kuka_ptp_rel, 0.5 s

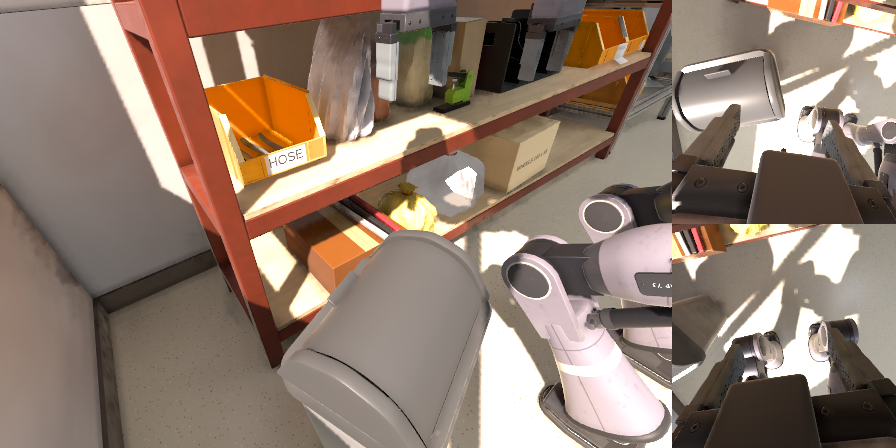R joints 86 11 -95 105 -95 86 -85, 341 1 539, 0 0 -100, 0 -100 0, 94. L joints -23 115 11 123 103 -66 38, 340 371 583, 0 0 -100, 0 -100 0, 94. Torso joints 162. Camera -24 750 713, 68 -41 -60, -56 -82 -7

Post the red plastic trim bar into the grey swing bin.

R: PTP_REL {A1 0.03, A2 0.06, A3 0.54, A4 0.10, A5 0.17, A6 0.52, A7 0.00}
L: PTP_REL {A1 0.38, A2 -0.33, A3 0.22, A4 -0.05, A5 0.11, A6 -0.69, A7 -0.12}
SET_torso({t1 -40.3})
